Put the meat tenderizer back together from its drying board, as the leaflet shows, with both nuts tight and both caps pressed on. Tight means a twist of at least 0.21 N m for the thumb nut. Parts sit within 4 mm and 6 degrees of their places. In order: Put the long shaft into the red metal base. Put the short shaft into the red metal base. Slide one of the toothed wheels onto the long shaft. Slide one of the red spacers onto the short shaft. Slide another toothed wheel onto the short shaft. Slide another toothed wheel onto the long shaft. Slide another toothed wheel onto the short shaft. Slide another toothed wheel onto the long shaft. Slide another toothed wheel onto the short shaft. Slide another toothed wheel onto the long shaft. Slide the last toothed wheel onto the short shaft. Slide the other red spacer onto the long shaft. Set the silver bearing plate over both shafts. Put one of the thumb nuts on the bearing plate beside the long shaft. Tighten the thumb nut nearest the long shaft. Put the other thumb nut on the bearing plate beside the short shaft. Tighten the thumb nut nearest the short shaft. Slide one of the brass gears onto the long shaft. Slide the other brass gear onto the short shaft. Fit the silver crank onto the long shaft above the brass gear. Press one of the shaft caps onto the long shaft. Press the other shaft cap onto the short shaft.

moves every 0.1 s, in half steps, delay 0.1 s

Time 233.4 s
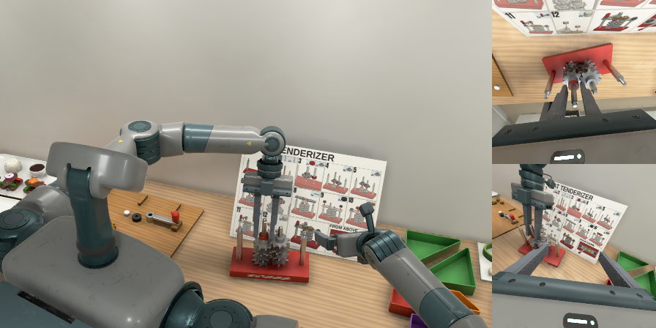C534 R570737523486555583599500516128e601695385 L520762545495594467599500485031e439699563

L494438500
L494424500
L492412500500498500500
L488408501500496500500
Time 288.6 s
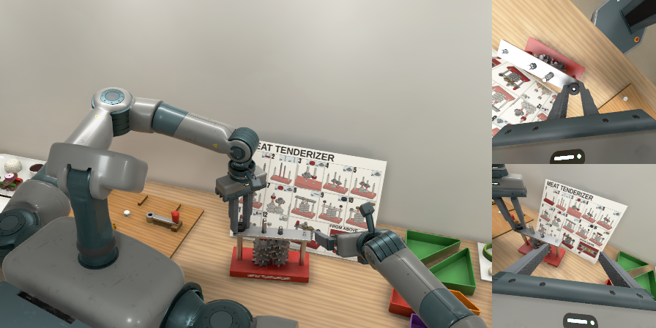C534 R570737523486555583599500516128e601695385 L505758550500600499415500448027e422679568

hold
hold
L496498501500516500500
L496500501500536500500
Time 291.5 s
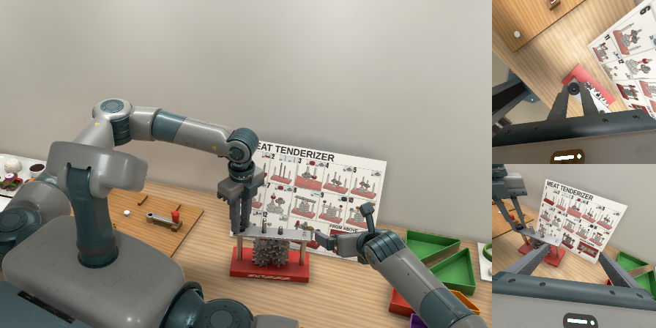C534 R570737523486555583599500516128e601695385 L505758548500600501576499565027e421687569

L494502502501656502500e506508498
L496502501501656502500
L496502501501654502500
L496502501501654502500
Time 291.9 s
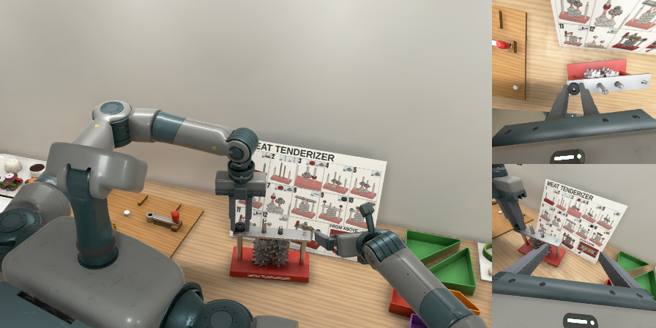C534 R570737523486555583599500516128e601695385 L504758549501600500599499486027e421689569

L496502501501654502500
L494502502500656500500
L494502502502650499500e504506499
Re501498504 L496502501502624499500
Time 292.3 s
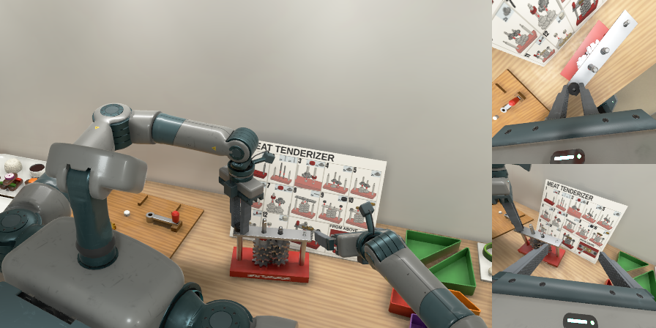C534 R570737523486555583599500516128e601695385 L504758549501600499556499417027e421691569

L496502501502592499500
L496502499502554499500
hold
hold
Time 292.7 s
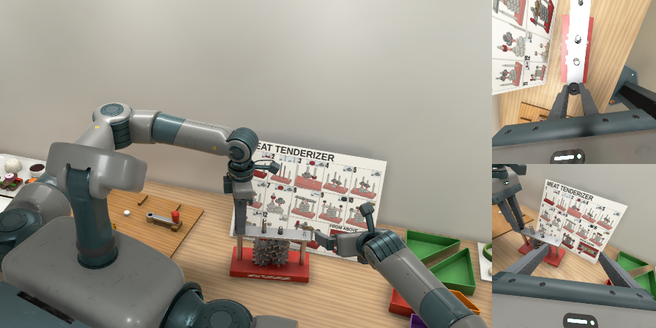C534 R570737523486555583599500516128e601695385 L504758549501600499510499401027e421690569

hold
hold
hold
L496502499500500500514
L496502499500500500511
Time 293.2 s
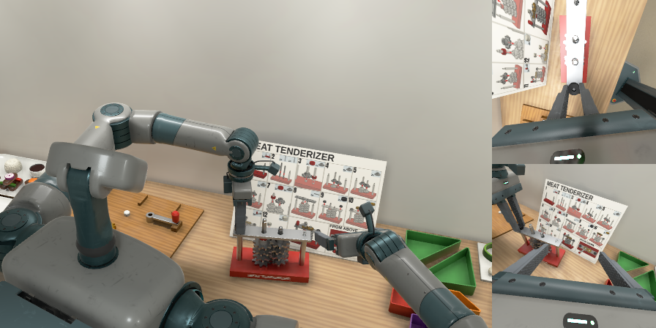C534 R570737523486555583599500516128e601695385 L504758549501600499508499400027e421690569

hold
hold
hold
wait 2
L498498499502484499500
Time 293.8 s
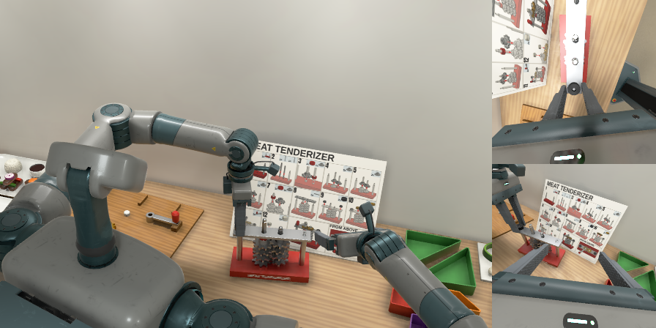C534 R570737523486555583599500516128e601695385 L504759549500600499508499400038e421691569

L498496499500464500500
L498496499500426500500
L498498499500392500500
L498498499500368500500
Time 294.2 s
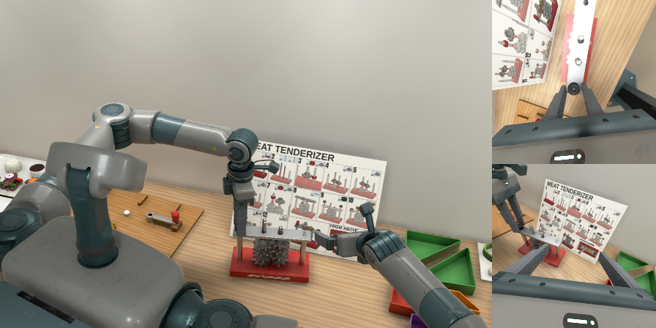C534 R570737523486555583599500516128e601695385 L504758549500600500523500403038e421690569

L498498499500356500500
L498498499500352500500
L496498499500350500500
L496500499500350500500
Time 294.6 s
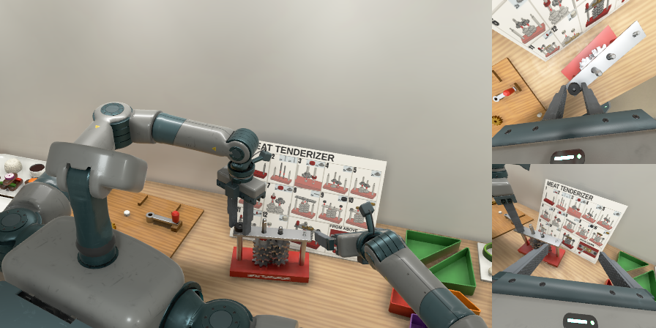C534 R570737523486555583599500516128e601695385 L504758549500600500582500443038e422690569

L496498499500350500500e502490499
L496498501500350500500
L498498501500350500500
L498498499500350500500
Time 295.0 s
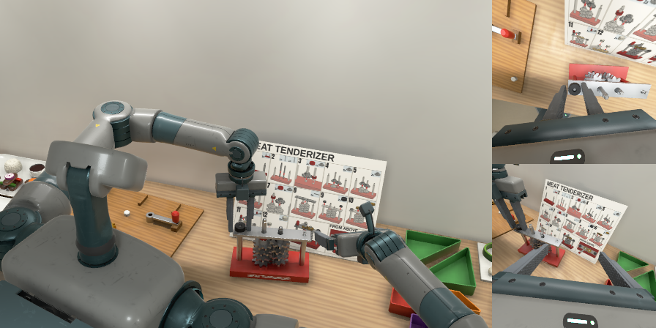C534 R570737523486555583599500516128e601694385 L504758548500600500598500521038e422688569

L498498499499350498500e501490498
L498498499501350498500
L498498501502350499500
L498498501500350500500
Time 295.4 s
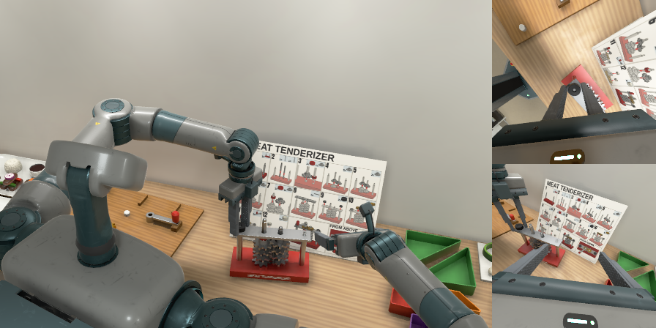C534 R570737523486555583599500516128e601695385 L505759548500600500552500585038e422687569

L498498501500350500500
L498498499500350500500
L498498499500350500500
L498498499500350500500e503484497
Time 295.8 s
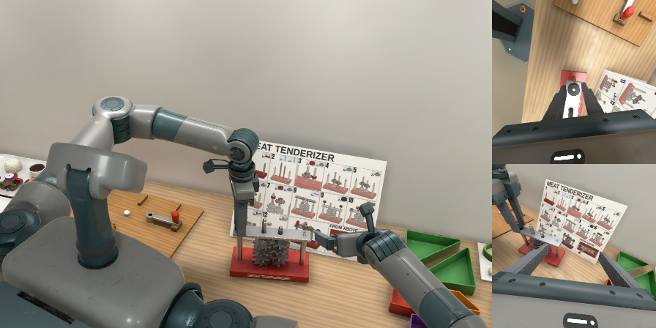C534 R570737523486555583599500516128e601695385 L505758549499600500474500597038e422685569

L496498499500350500500
L496498499502350499500
L496496499502350499500
L498496499500350500500
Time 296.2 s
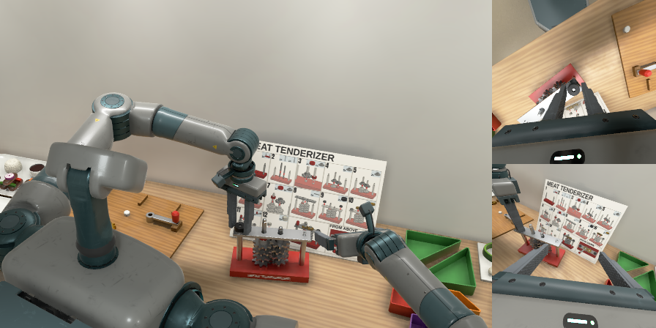C534 R570737523486555583599500516128e601695385 L505758549499600500412500548038e422683568

L498496499500350500500
L499498498500350500500
L498498501500356500500
L498498501500380500500
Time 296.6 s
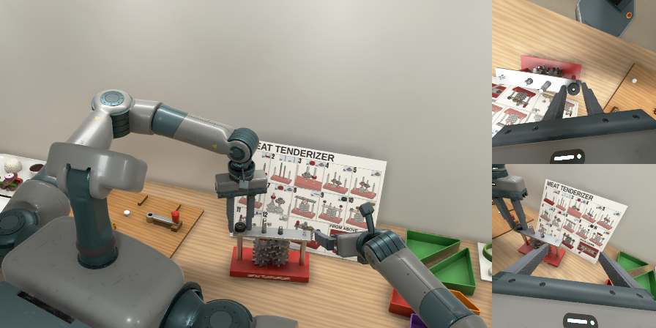C534 R570737523486555583599500516128e601695385 L505758550500600500405500469038e422680568

L498496501500412500500
L498496499500448500500
L498498499500474500500
L498498499
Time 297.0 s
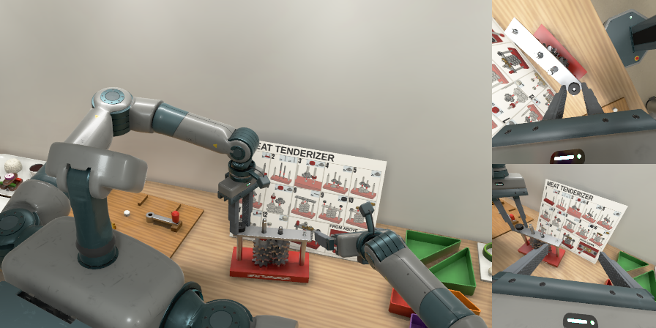C534 R570737523486555583599500516128e601695385 L505758550500600500436500423038e422679568

hold
hold
hold
L498498499500500500496
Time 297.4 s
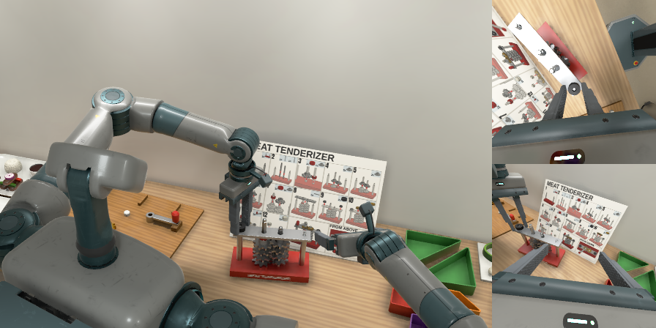C534 R570737523486555583599500516128e601695385 L505758550500600500439499421038e422679567

hold
L498498499500500500496
hold
L496498499499500498496
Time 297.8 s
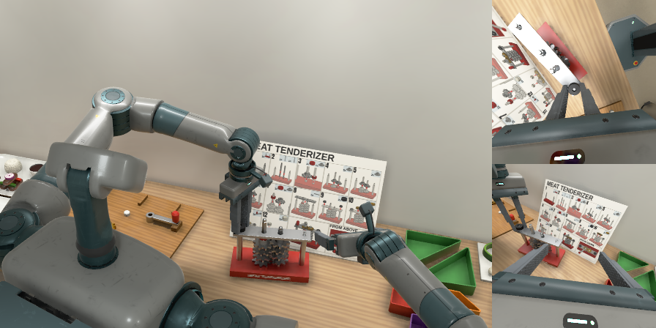C534 R570737523486555583599500516128e601695385 L505758550500600499439499421030e422679567

hold
L496498501502500499496
hold
L496498501502500499496
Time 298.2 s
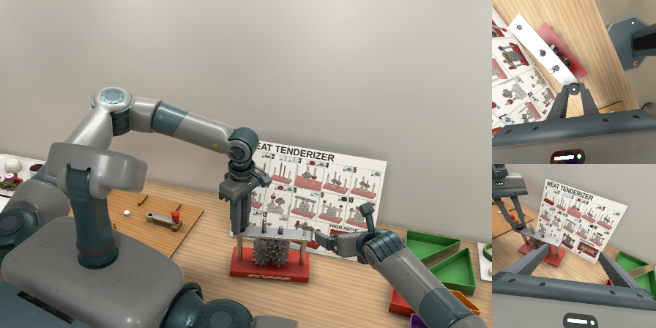C534 R570737523486555583599500516128e601695385 L505758550500600499439500421028e422679568

hold
hold
L498500501500516500500e504498499
L498500501500536500500
L496500501500574500500
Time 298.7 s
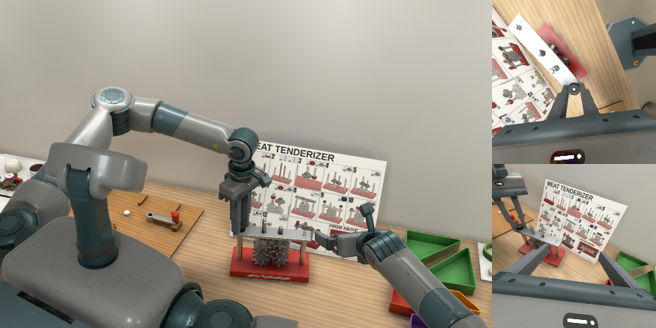C534 R570737523486555583599500516128e601695385 L505758550500600500438500421028e422678568

L496500501500608500500
L496500501500632500500
L496502501500644500500
L496502499500650500505
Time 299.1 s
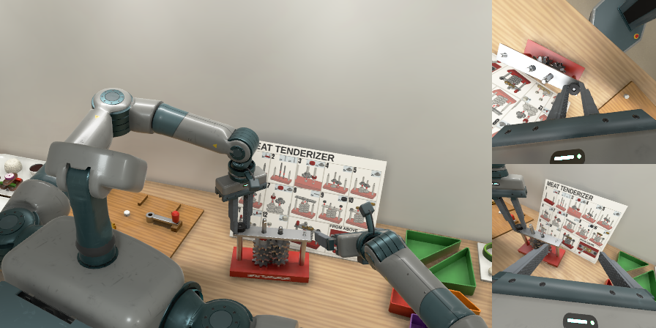C534 R570737523486555583599500516128e601695385 L505758550500600499409500459028e422680568

L496502499500652500500
L496502499500652500500
L496500499500652500500e501514502
L496500499500652500500
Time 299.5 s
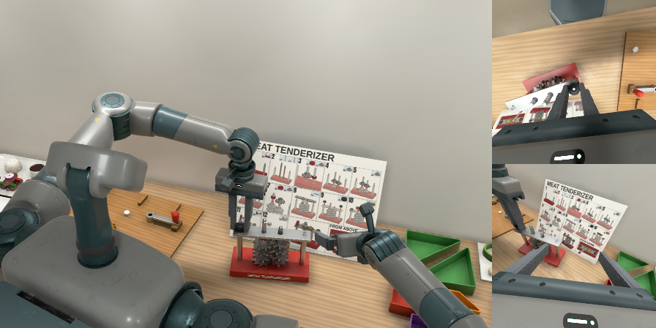C534 R570737523486555583599500516128e601695385 L505758549499600500407500538027e422683568

L496500499500652500500
L496500499500652500500
L496500499500650500500
L496500499500650500500
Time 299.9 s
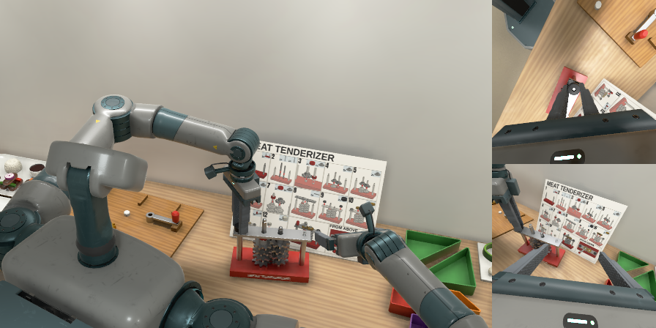C534 R570737523486555583599500516128e601695385 L505758549499600500464500593027e422685569

L496500499500650500500
L496500499500652500500
L496500499500652500500e502510499
L496500499500652500500
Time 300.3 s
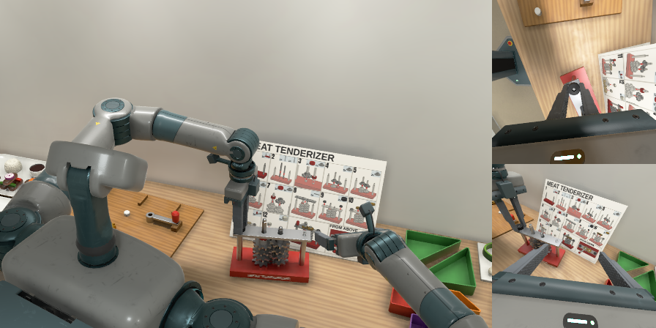C534 R570737523486555583599500516128e601695385 L505758548500600501543500590027e422687569

L496500499500650500500
L496500499500650500500
L496500501500650500500
L496500501500652500500
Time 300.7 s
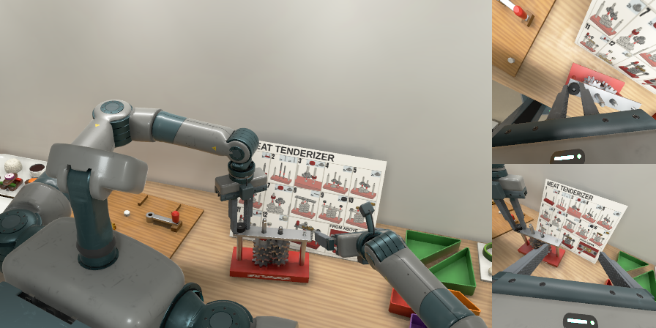C534 R570737523486555583599500516128e601696385 L504758548500600501595500530027e422688569

L496500501500652500500e504506499
Re501496504 L496500501500652500500
L496502501501650502500
L498500501500650500500
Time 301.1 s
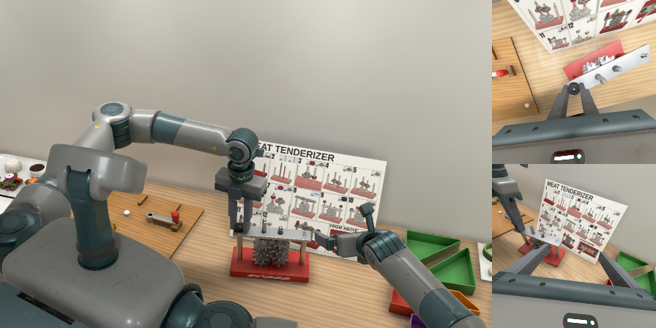C534 R570737523486555583599500516128e601696385 L504758549501600500587499451027e421690569

L498500501500646500500
L498500501500622500500
L498502501502590499500
L498502501502554499500
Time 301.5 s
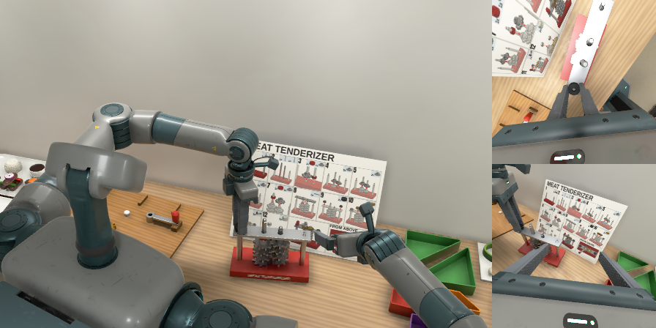C534 R570737523486555583599500516128e601695385 L504758549500600499528499404027e422690569

hold
hold
hold
hold
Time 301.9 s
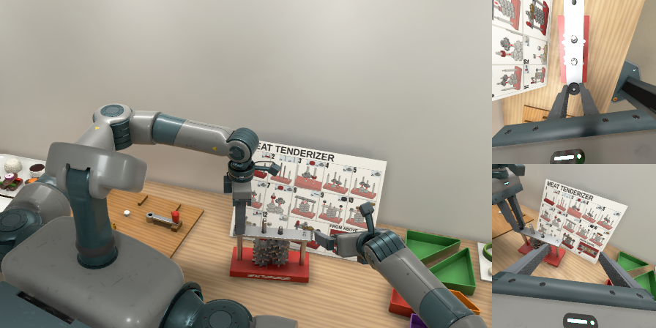C534 R570737523486555583599500516128e601695385 L504758550500600500505500400027e422691569

hold
L498502501500500500515
L498502501500498500511
L498500501
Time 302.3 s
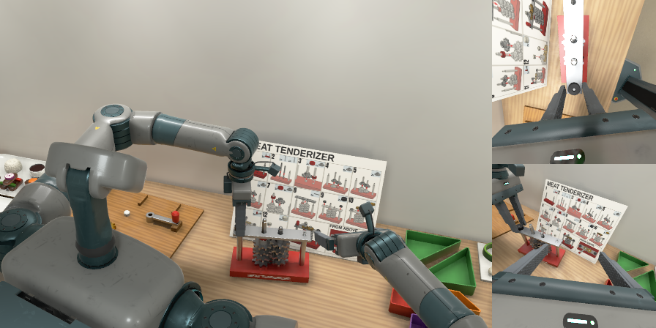C534 R570737523486555583599500516128e601695385 L504759550500600500504500400042e422691569

hold
hold
hold
hold
L496498499500486500500
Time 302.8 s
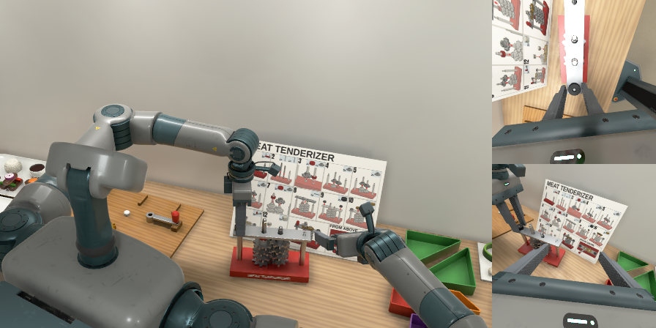C534 R570737523486555583599500516128e601695385 L504759550500600500505500400038e422691569

L496498499500464500500
L496498499500426500500
L498498499500392500500
L498498499500368500500
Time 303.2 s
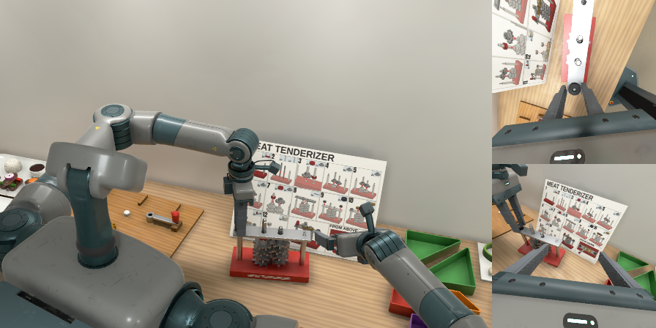C534 R570737523486555583599500516128e601695385 L504759550500600500520500402038e422691569

L498498499500356500500
L496498499500352500500e502490499
L496498499500350500500
L496498499500348500500
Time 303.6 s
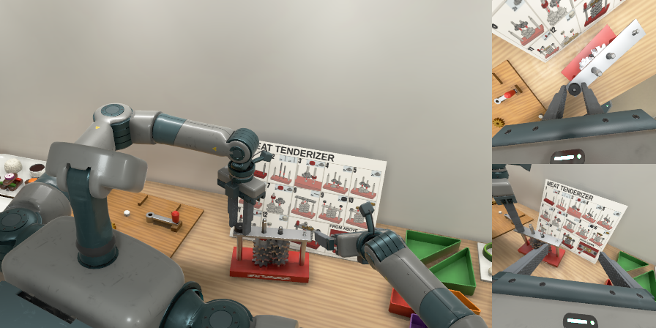C534 R570737523486555583599500516128e601695385 L504759549500600500581500441038e422690569

L496500499500348500500
L498498499500348500500
L498498499500350500500
L499498498500350500500e503488497
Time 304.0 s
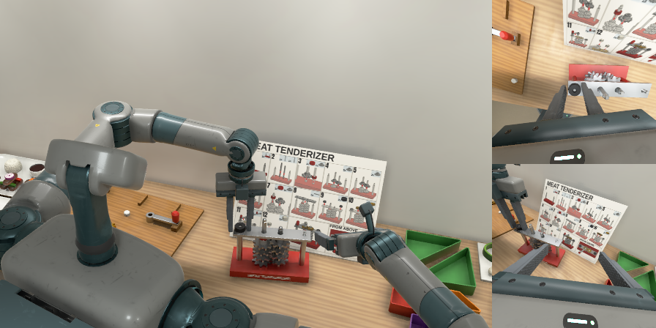C534 R570737523486555583599500516128e601694385 L504759549500600500598500519038e422689569

L499498498500350500500
L498498499502348499500
L498496499502348499500
L498498499500348500500
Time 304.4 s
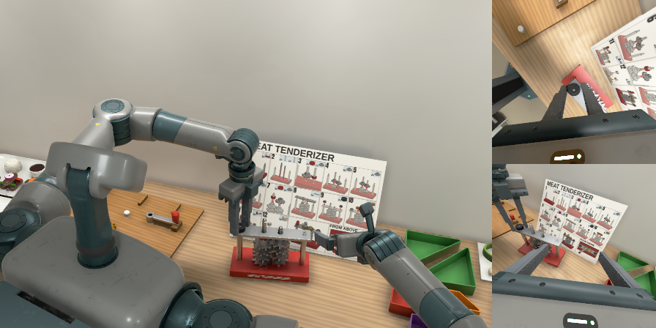C534 R570737523486555583599500516128e601695385 L505759549499600500554500584038e422687569

L498498499499350498500
L498498499500350500500
L496498499500350500500
L496498499500350500500e501484498
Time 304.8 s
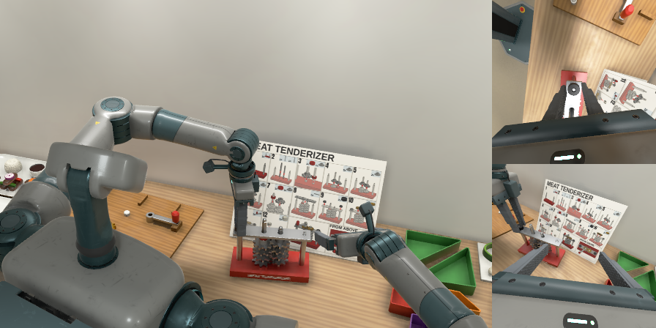C534 R570737523486555583599500516128e601695385 L505759549500600500475500597038e422686569

L496498499502348499500
L496498499502348499500
L496498499500348500500
L496498499500350500500
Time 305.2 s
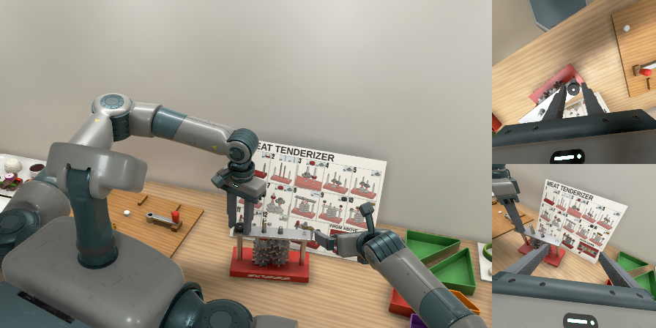C534 R570737523486555583599500516128e601695385 L505759549500600500413500548038e422683568

L498498499500350500500
L498498499500350500500
L499498498500354500500
L498498499500378500500e505484497
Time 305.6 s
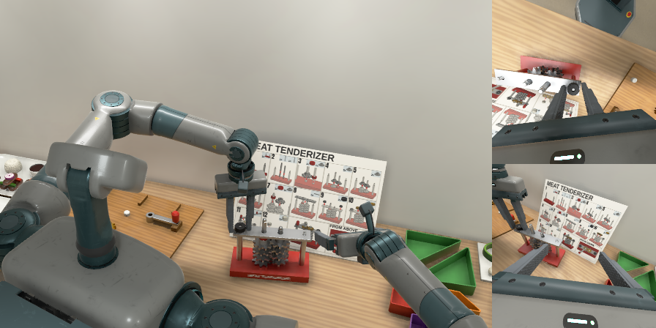C534 R570737523486555583599500516128e601695385 L505759550500600500405500470038e422681568

L496498499500410500500
L496496499500446500500
hold
hold
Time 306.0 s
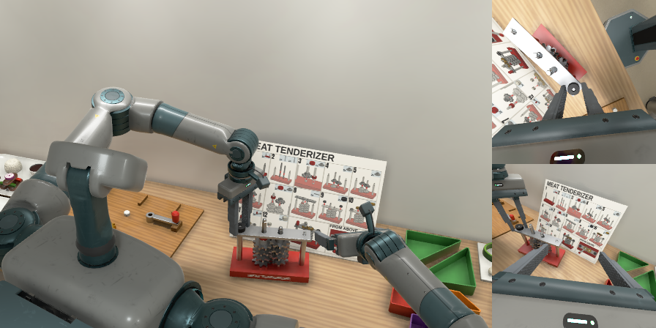C534 R570737523486555583599500516128e601695385 L505758550500600500436500423038e422679568

hold
hold
hold
L498498499500500500496
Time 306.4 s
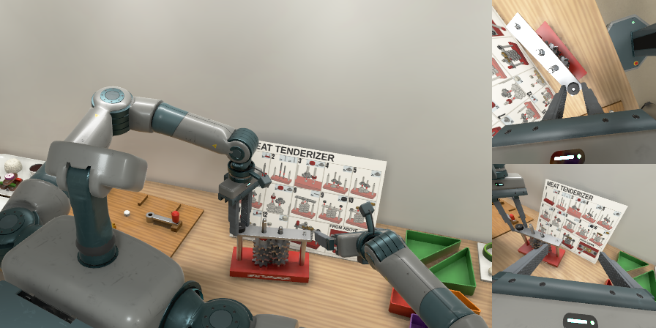C534 R570737523486555583599500516128e601695385 L504758550500600500439500420038e422678568

hold
L498500499500500500496
hold
L498498499500500500496
